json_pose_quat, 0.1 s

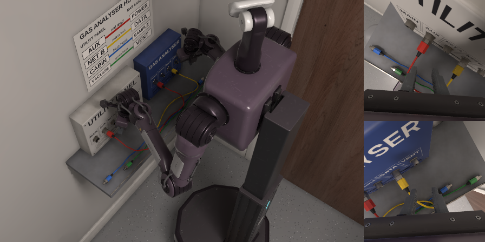R 479 -278 148, 22 -10 -97, -44 -90 -1, 29. L 470 182 152, 21 12 -97, 48 -88 0, 29. Base. Camera -293 791 1531, 35 -47 -81, -79 -61 1
{"right": {"position": [0.479, -0.278, 0.148], "rotation": [0.024, 0.967, -0.224, 0.121], "gripper": 0.029}, "left": {"position": [0.470, 0.182, 0.152], "rotation": [0.031, -0.961, -0.247, -0.117], "gripper": 0.029}, "base": [0.000, 0.000, 0.000]}

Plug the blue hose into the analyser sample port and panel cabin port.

{"right": {"position": [0.473, -0.286, 0.147], "rotation": [0.032, 0.951, -0.284, 0.118]}, "left": {"position": [0.463, 0.201, 0.150], "rotation": [0.038, -0.946, -0.300, -0.115]}, "base": [0.000, 0.000, -0.001]}
